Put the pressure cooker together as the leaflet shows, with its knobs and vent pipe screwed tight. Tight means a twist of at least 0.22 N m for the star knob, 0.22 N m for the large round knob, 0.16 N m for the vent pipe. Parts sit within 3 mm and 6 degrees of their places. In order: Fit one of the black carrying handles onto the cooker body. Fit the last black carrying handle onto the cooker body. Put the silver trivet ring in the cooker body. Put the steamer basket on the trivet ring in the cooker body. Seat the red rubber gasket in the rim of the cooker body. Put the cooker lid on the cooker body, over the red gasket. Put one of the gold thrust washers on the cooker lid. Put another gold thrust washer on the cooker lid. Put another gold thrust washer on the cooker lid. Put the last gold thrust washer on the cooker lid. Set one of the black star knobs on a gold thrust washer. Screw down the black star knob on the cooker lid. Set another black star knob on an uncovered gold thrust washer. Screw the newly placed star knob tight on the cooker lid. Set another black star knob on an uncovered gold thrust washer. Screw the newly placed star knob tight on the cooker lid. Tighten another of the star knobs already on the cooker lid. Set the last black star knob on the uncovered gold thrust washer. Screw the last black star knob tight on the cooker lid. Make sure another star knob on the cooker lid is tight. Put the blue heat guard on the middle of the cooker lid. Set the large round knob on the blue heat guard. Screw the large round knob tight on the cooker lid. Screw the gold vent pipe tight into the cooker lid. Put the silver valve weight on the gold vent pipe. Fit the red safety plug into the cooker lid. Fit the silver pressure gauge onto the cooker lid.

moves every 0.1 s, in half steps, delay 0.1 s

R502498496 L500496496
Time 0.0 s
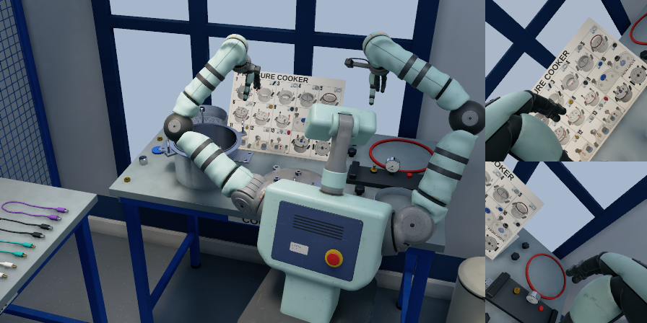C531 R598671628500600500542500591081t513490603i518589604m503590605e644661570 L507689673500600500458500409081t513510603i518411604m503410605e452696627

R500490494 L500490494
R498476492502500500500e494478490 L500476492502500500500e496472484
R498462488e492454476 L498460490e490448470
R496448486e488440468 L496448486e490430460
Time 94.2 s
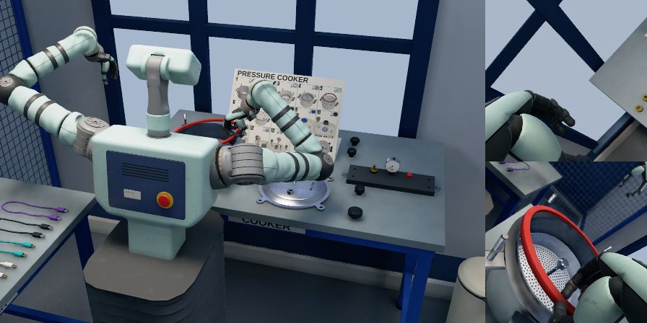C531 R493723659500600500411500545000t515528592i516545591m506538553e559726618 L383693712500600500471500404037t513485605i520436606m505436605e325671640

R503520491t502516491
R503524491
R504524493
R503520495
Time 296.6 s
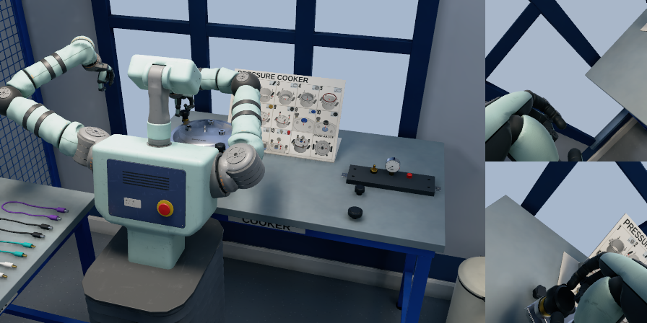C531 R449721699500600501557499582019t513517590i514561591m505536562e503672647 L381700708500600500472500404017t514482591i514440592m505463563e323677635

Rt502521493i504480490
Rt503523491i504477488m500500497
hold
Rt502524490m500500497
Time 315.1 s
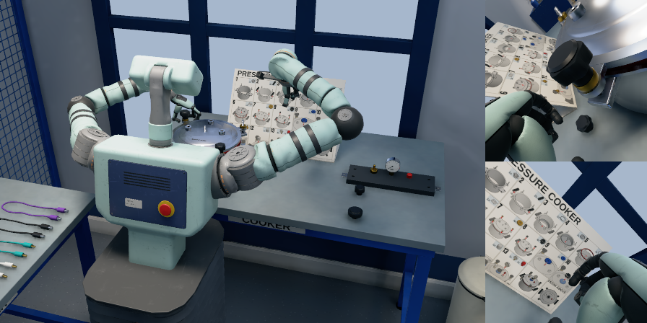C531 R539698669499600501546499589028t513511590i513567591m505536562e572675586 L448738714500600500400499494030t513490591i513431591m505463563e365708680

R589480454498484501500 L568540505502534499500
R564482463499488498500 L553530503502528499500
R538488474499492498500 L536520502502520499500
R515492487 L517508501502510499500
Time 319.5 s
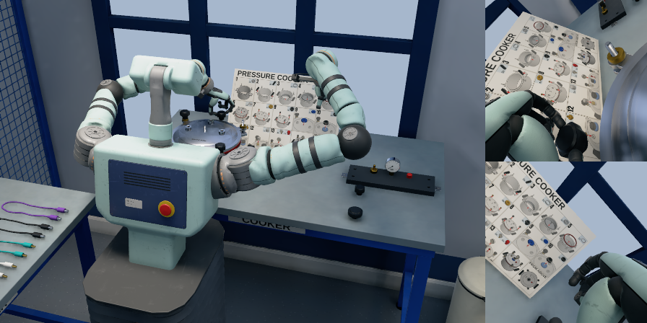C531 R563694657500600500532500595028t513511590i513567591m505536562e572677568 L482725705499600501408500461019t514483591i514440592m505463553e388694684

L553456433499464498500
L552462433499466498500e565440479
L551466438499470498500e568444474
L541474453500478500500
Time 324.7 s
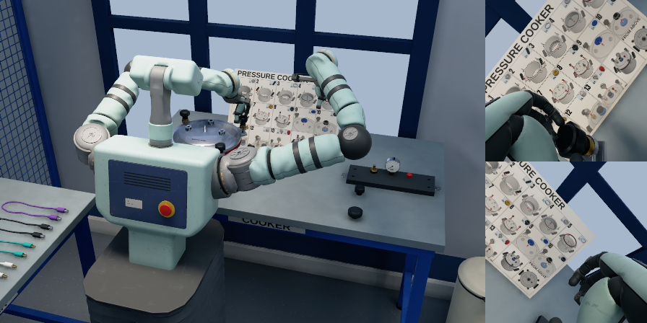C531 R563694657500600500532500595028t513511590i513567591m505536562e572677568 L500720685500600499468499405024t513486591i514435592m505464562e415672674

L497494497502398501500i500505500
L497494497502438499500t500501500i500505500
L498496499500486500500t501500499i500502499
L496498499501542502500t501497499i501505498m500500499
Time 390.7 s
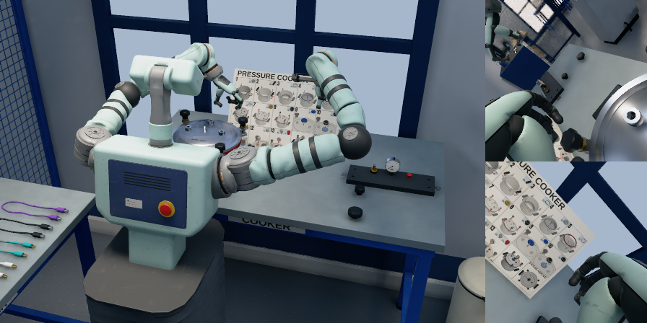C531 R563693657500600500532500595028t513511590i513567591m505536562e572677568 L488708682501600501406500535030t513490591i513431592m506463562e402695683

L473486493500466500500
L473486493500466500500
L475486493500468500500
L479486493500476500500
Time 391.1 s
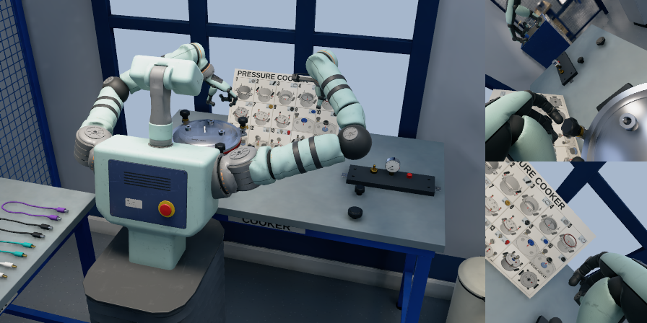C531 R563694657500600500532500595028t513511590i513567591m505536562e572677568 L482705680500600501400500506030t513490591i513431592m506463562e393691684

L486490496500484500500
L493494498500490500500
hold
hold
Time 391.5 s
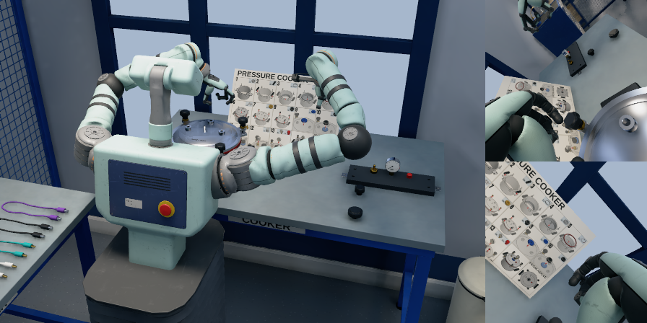C531 R563694657500600500532500595028t513511590i513567591m505536562e572677568 L480704680500600501400500495030t513490591i513431592m506463562e389688683

B499500500
L495496497 B492497500
B479493499
B466489498
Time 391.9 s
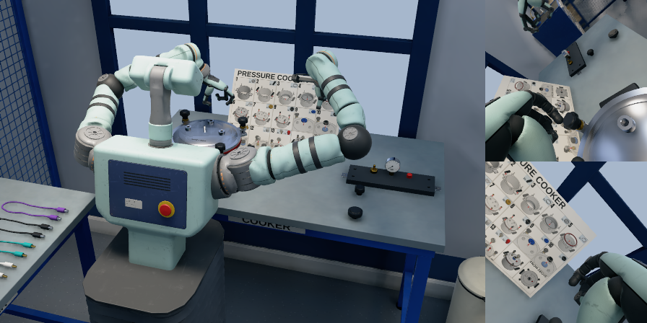C531 R563694657500600500532500595028t513511590i513567591m505536562e573677566 L480704679500600501400500495030t513490591i513431592m506463562e389688682

B455486498
B448484498
B447483497
B450484497
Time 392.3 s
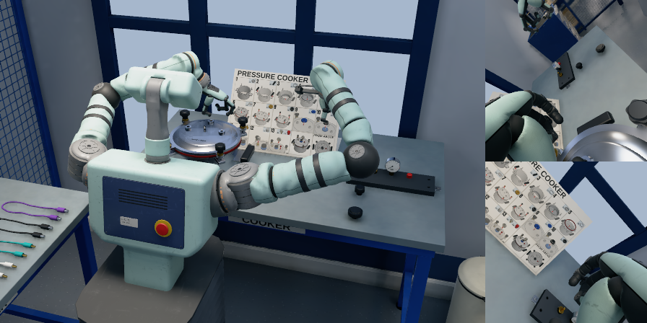C531 R564693631500600501533499594028t513511590i513567591m505536562e573677545 L481703654500600502400500496030t513490591i513431592m506463562e390687662

B458486498
B470490499
B484495499
hold
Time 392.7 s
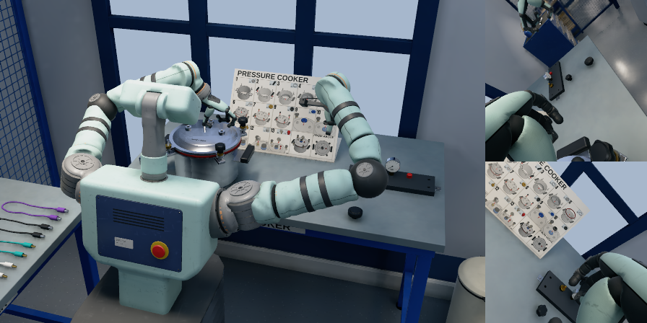C531 R565693614499600501534500594028t513511590i513567591m505536562e574677527 L482703637500600502400500496030t513490591i513431592m506463562e391688644

hold
hold
hold
hold
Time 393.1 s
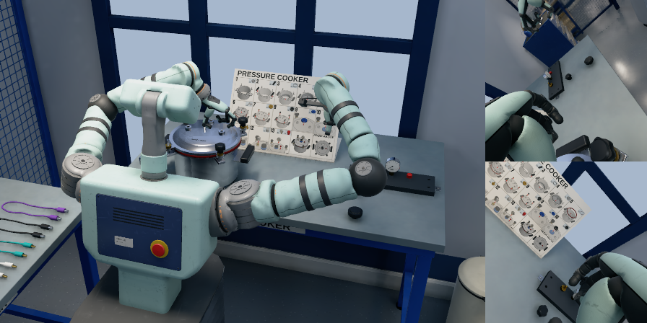C531 R565694615500600500534500594028t513511590i513567591m505536562e574677525 L482704639500600501400500496030t513490591i513431592m506463562e391688642

hold
hold
hold
L497514503
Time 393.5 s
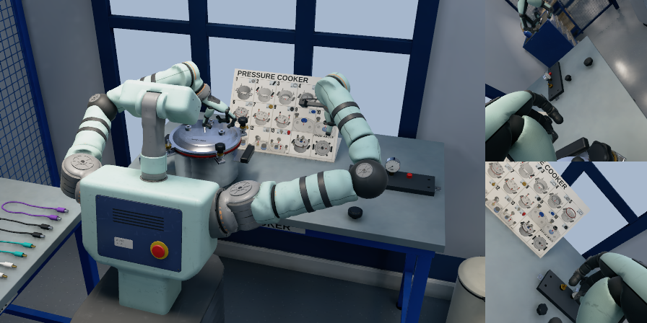C531 R565693614500600500534500594028t513511590i513567591m505536562e573677525 L482703637500600501400500496030t513490591i513431592m506463562e391688642

L497526503498498501500
L497530503498496501500
L497530503500496500500
L497518503
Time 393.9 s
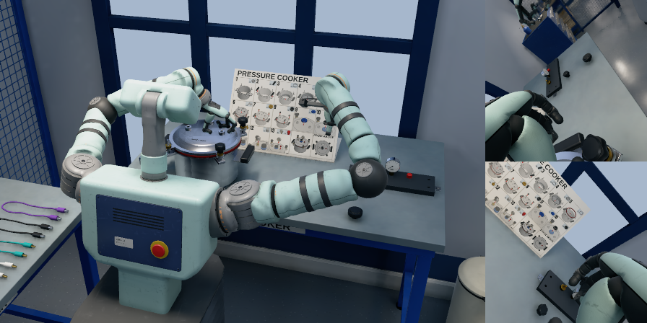C531 R565694614500600500534500594028t513511590i513567591m505536562e573677525 L482710639500600500400500495030t513490591i513431592m506463562e391691643

hold
hold
hold
R497496497 L499506496
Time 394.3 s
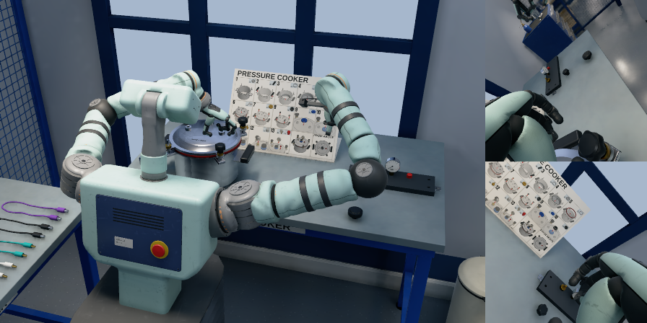C531 R565694614500600500534500594028t513511590i513567591m505536562e573677525 L482711639500600500400500494030t513490591i513431592m506463562e390692643

L498518494499500498500
L498528494
L499532496
L497526497
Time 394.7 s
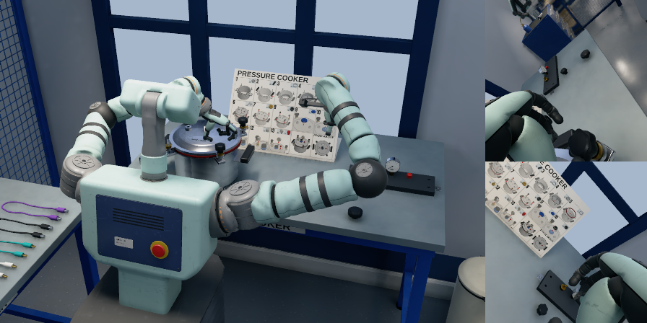C531 R565693614500600500534500594028t513511590i513567591m505536562e573677525 L483716638501600500400501494030t513490591i513431592m506463562e390695643

L497520497t500497500i500503500
L497512497t500495500i500505500
L498504499t501495500i500505500
Lt501496500i501505500
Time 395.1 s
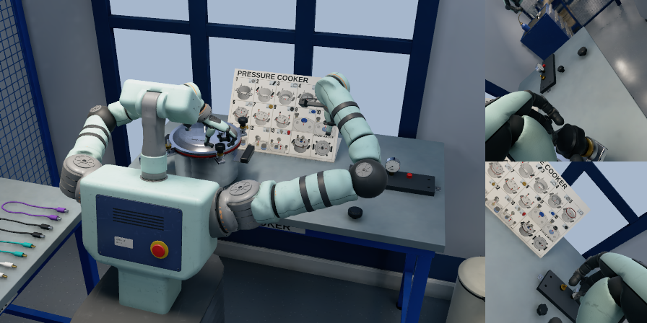C531 R565693614500600500534500594028t513511590i513567591m505536562e573677525 L482721638501600500400501494025t513487591i513435592m506463562e389698644

L498498499i501505500
Lt500502500i501505500
Li500501500
Lt500499499i500502499
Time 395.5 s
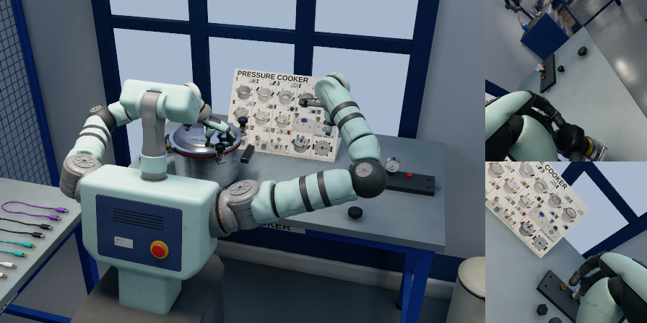C531 R565693614500600500534500594028t513511590i513567591m505536562e573677525 L483721638501600500400501494021t514486591i514439592m506463562e389699644

Lt500495499i500505498m500500498
L496496499500506500500t500493498i501507497m500500497
L497496497500538500500t500494499
L497498497500574500500t500493498i501509497m500500497
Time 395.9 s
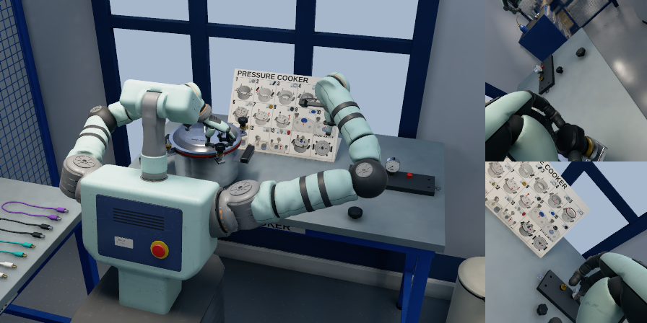C531 R565693614500600500534500594028t513511590i513567591m505536562e573677525 L483721638500600500400500500019t514484590i514440591m506463560e389699644

L497498497500590500500
L497498497500594500500t500495499i501507498
L497498497500596500500t500499500i500503500m500500501
L497498497500588500500t500501500i500500499
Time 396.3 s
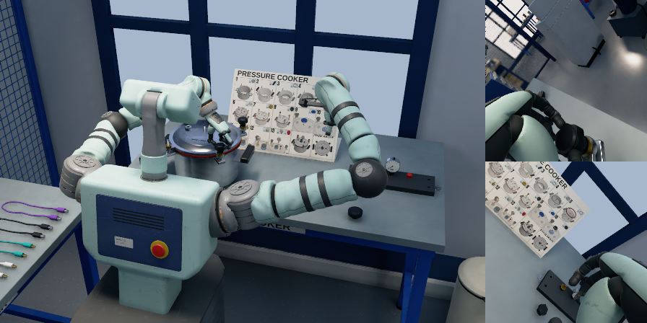C531 R565694614500600500534500594028t513511590i513567591m505536562e573677525 L482721638500600499422500563019t514483590i514440591m506463557e398704644

L497496497500554500500t500502500i500499500
L498496499501510502500t499503500i500498500
L498498499502456501500i500498500e472514504
L498498499502412501500
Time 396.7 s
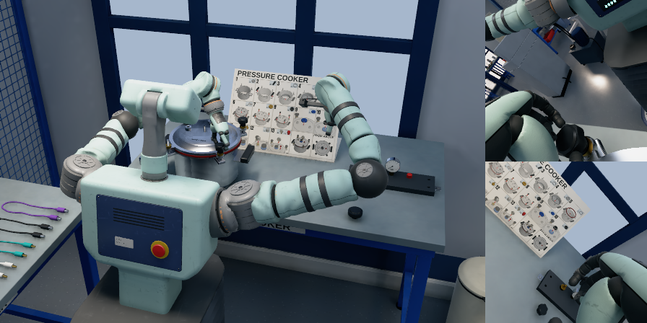C531 R565694614500600500534500594028t513511590i513567591m505536562e573677525 L483721638500600499441500581022t514486591i514438592m506463559e406702642

L496498499500394500500
L496496499499390498500i500498500m500500501
L498496499501390498500m500500502e450468501
L498496499501392498500m500500503
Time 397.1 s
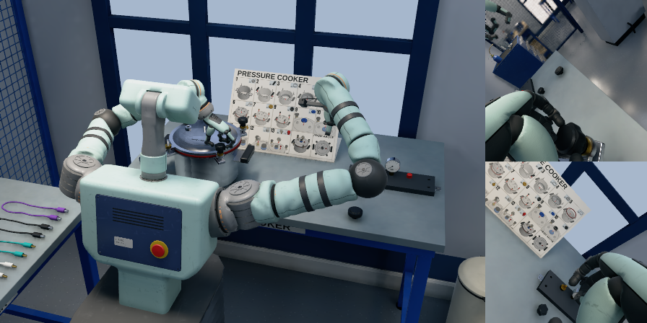C531 R565693614500600500534500594028t513511590i513567591m505536562e573677525 L482721638499600500401499515024t513486591i514436591m506463559e392701644

L498496499499392498500
L498496499500392500500
L498496499502392499500
L498496499502390499500
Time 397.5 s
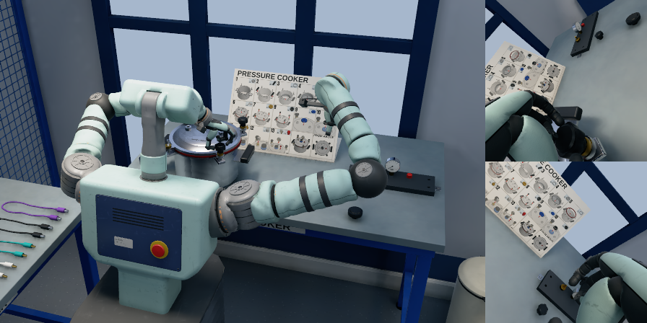C531 R565693614500600500534500594028t513511590i513567591m505536562e573677525 L482721638500600499422499438024t513486591i514435591m506463562e390687642

L498496499502390499500
L498496499502392501500t501497500i500503500
L496496499501392502500t501495500i500505500
L496494499502398501500i500505500e589438434
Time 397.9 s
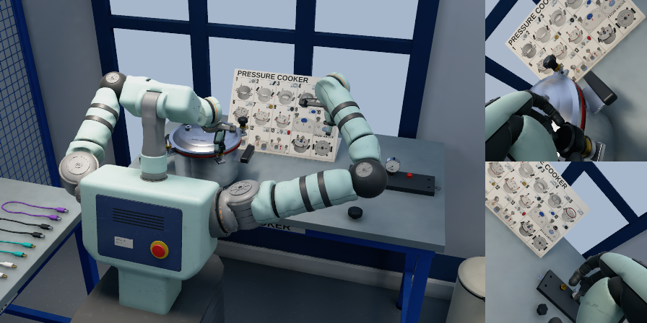C531 R565694614500600500534500594028t513511590i513567591m505536562e573677525 L482722638500600499493499400022t513485591i514437591m506463562e406666633

L498492499502436501500t500499500i501505500
L498494499500484500500t500500499i500501499
L496496499500542500500t501497499i501504498m500500499
L498498499500588500500t501493498i501507497m500500497
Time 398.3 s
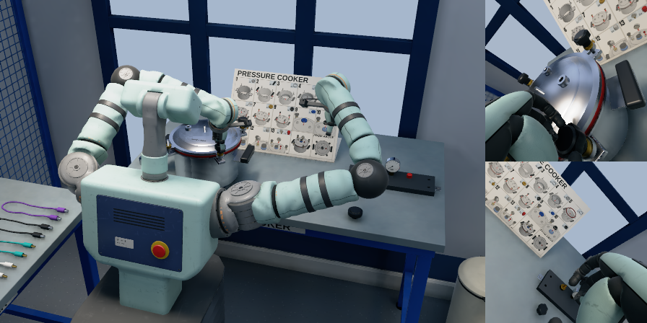C531 R565694614499600500534500594028t513511590i513567591m505536562e573677525 L482721638500600500525500403020t513484591i514439592m506463562e417657625

L497498497500606500500e415588572
L497498497500608500500t500492498i501508498m500500497
L498498499500610500500m500500497
L499498498500610500500
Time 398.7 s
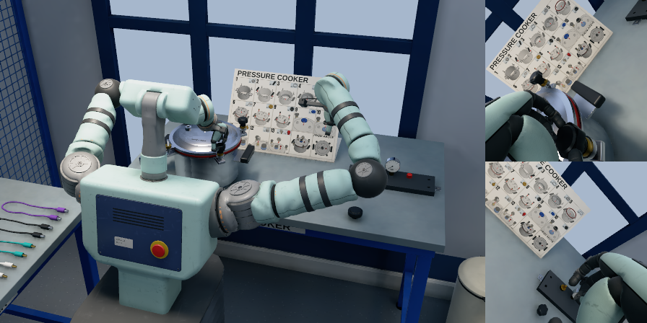C531 R565693614500600500534500594028t513511590i513567591m505536562e573677525 L482721638500600500449500414018t514483590i514440591m506463558e400673638

L498498499499608498500m500500497
L498498499498608499500
L498498499498610499500e497582509
L499498498498610499500m500500498
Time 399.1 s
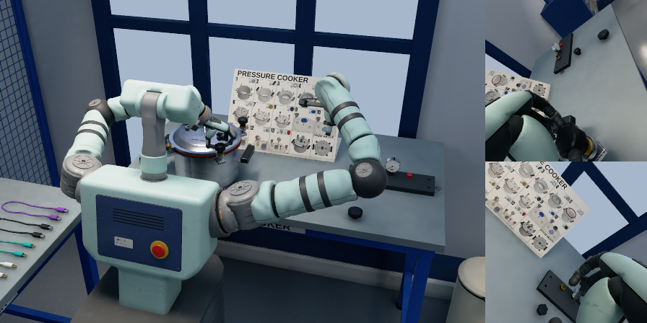C531 R565693614500600500534500594028t513511590i513567591m505536562e573677525 L482721638499600500402499479018t514482591i514440592m506463555e389693643

L499498496499610498500
L497498497499610498500t499495499i501507498
L497498497498610501500t500498499i500502499m500500501
L499498496498602501500t500501500i500499500
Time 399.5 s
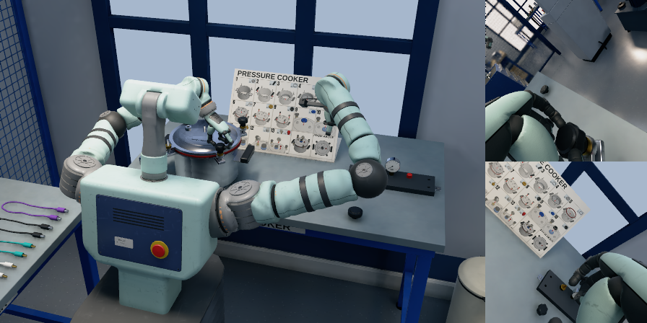C531 R565694614500600500534500594028t513511590i513567591m505536562e573677525 L482721638500600500419500558018t514482591i514440592m506463553e396703644

L499498496498564499500t500502500i500499500
L499498496500516500500t500502500i500498500
L497498497501458502500t499503500i500498500
L498496499500414500500t499503500i500498500e440514508
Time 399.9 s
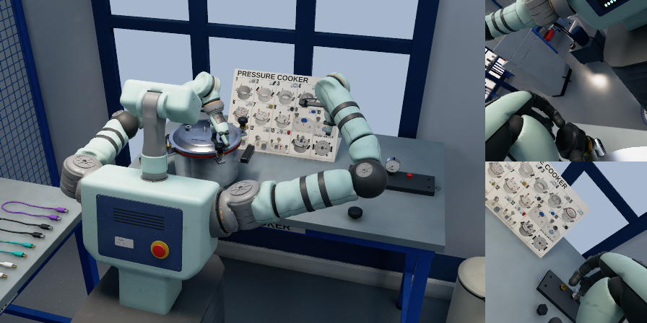C531 R565694614500600500534500594028t513511590i513567591m505536562e573677525 L483721638500600500441500581022t515485591i514437592m506463555e406702642

L496496499500396500500
L496496499500390500500t499500500i500499500m500500502
L498498499501390498500m500500505e450468501
L499496498501392498500m500500505
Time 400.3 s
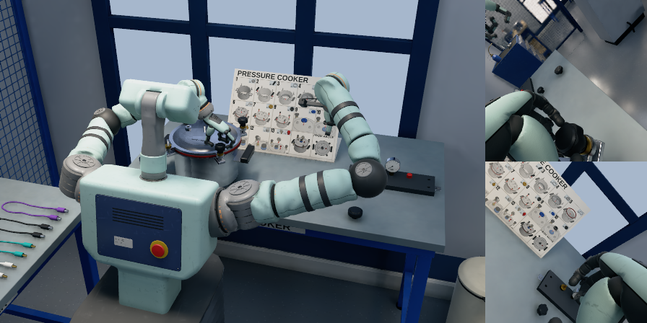C531 R565693614500600500534500594028t513511590i513567591m505536562e573677524 L482721638499600500401499515025t513487591i514436592m506463556e392701644

L499496498499392498500m500500505
L498496499499392498500
L498496499501392498500
L498496499502390499500
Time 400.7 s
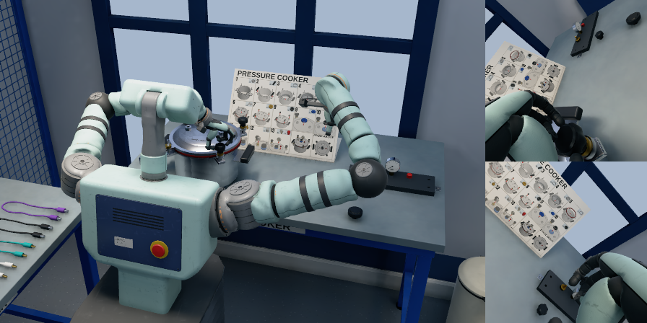C531 R565693614500600500534500594028t513511590i513567591m505536562e573677525 L482721638500600499422499438024t513486591i514436592m506463561e390686642

L498496499500390500500
L498496499500392500500t500497500i500503500m500500501
L497496497502392501500t501495500i501505500
L495494497503398503500t501497500i501505500e590438433
